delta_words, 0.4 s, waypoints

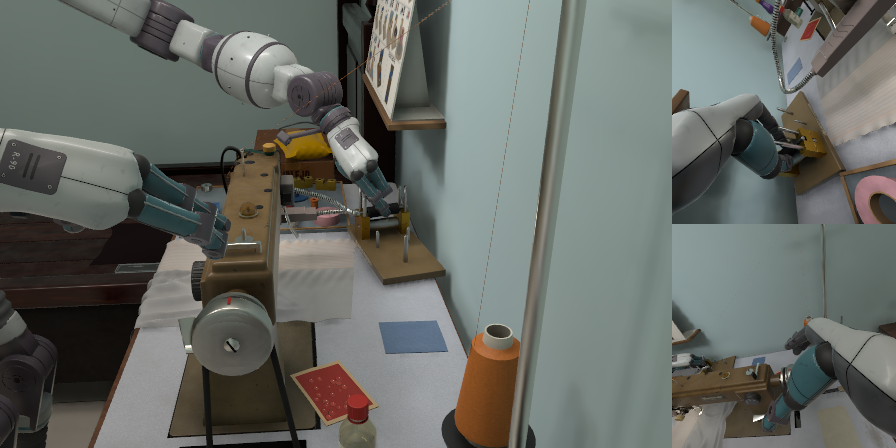R -185 241 537, 14 71 69, 98 0 -20, 119, tips 21 -14 152, 30 130 154, 6 130 155. L 77 472 1126, 48 88 6, -30 10 95, 6, tips 21 -39 153, 24 -75 155, 9 -56 78. Base. Camera 547, -1 41 91, 100 2 0

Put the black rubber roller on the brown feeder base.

R right 0t500500500i500500500m500500500 L down 7 close 6t502485496i502515495m500500500 B500500500
